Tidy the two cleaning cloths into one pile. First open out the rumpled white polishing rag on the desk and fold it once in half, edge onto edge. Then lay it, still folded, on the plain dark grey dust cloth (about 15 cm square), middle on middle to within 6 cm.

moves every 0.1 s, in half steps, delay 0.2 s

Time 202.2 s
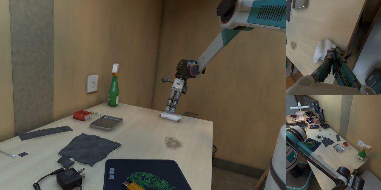C513 R546570488473584453522553582003e578463412

R503484499
R505478503503496499500
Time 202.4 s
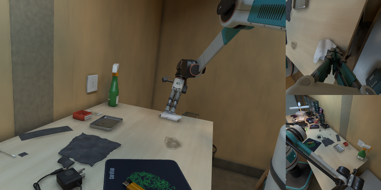C513 R546570487473584453522553582005e578462412

R505470503504490501540
R502468497508478503540
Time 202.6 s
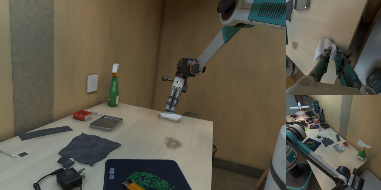C513 R546568487473584453522553582021e578461412

R501468491515466503540
R494472484521454505534
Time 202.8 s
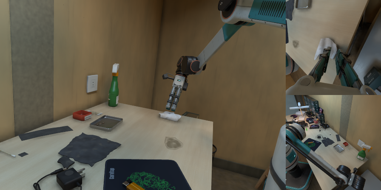C513 R547565488475585453519552583032e578459411

R490476476524444504500
R489478473527438504500
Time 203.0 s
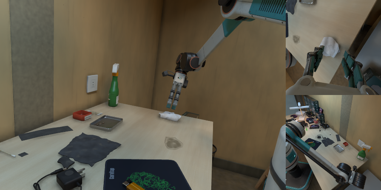C513 R547563487478586454511549586069e577454410

R488480472528438505500
R489480470528438505500
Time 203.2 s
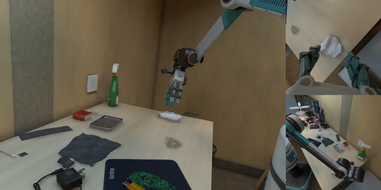C513 R546560485486590459487539591090e574447407

R491478472528438505500
R489478473528436505500
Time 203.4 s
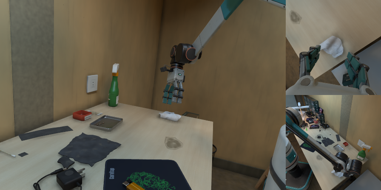C513 R545558482493594467464529589090e572439403

R488480475528438505500
R488482475524446504500
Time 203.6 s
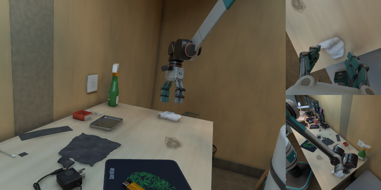C513 R544556479498597477443518580090e570431398

R490484479521454505500
R496488485515466503500
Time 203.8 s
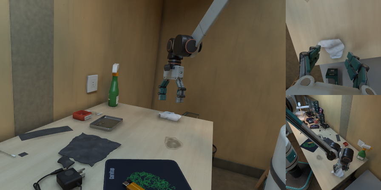C513 R543554477500599485429511569090e569424392

R497490491509480501500
R498494496504490501500
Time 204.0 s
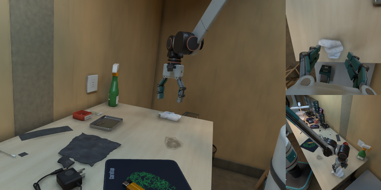C513 R541552474501600496414503551090e568419388

hold
hold
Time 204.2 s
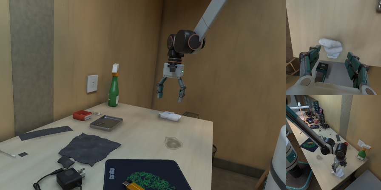C513 R541552473500600500410500543090e568417386

R502502497499502502460
R501506496499500502460
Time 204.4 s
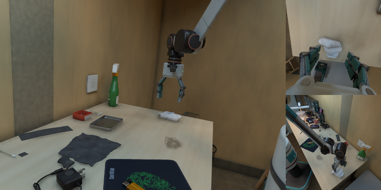C513 R540552473500600500409500542090e568417386

R501514496500500500460
R502522494500500500460
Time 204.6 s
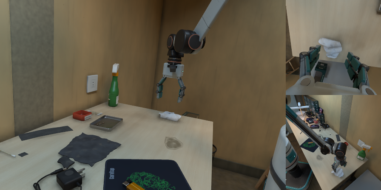C513 R541552472500600500409500542090e568417386

R502528494500500500474
R502532494
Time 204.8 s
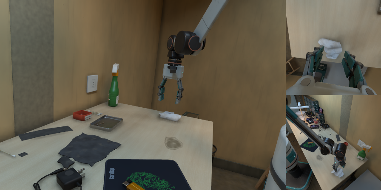C513 R540553472500600500409500542071e568418387

R500534493
R502536494
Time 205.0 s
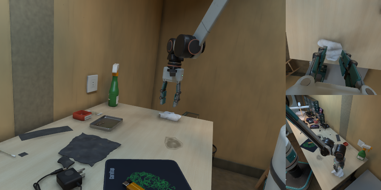C513 R541557472500600500409500542049e568419388

R501536496
R501534498
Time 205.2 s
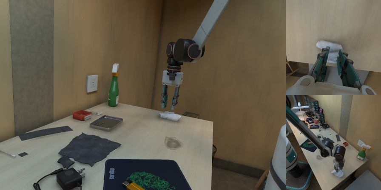C513 R541561471500600500409500542033e567422390

R501528498
R501522498
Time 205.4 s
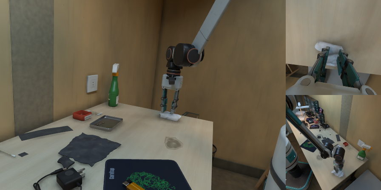C513 R541566471500600500409500542033e566424392

R501512498
R501506498500500500490
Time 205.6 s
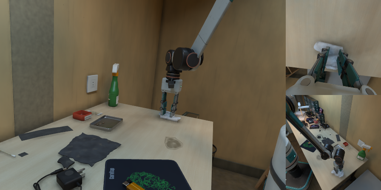C513 R541570471500600500409500542033e566427394

R501504498
R501504498500500500490
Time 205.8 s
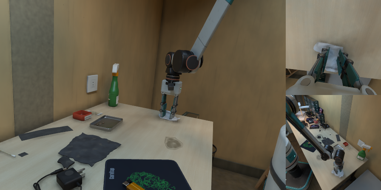C513 R541571471500600500409500542033e566428394

R501504498500500500490
R500506500500500500490
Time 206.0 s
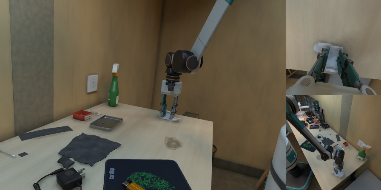C513 R541571470500600500409500542031e566428395

R500506500500500500490
R501504498500500500494
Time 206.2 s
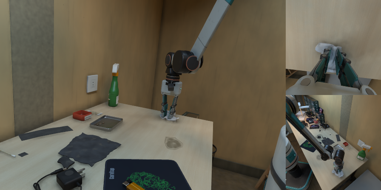C513 R541572470500600500409500542021e566428395

R501504498500500500494
hold
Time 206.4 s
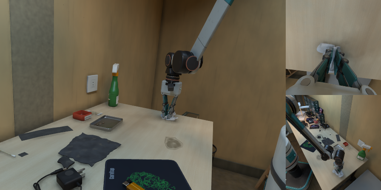C513 R541572470500600500409500542012e565429395

hold
R501496498
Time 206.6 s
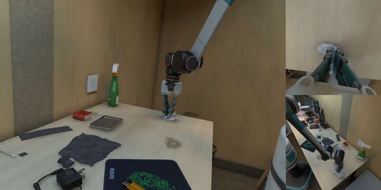C513 R541572470500600500409500542008e565429395

R501488498
R497474493
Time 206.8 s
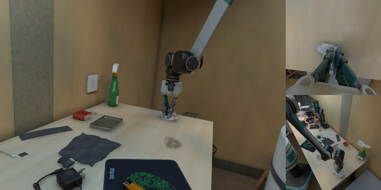C513 R541572470500600499409500542008e565429395

R490462486
R479460471
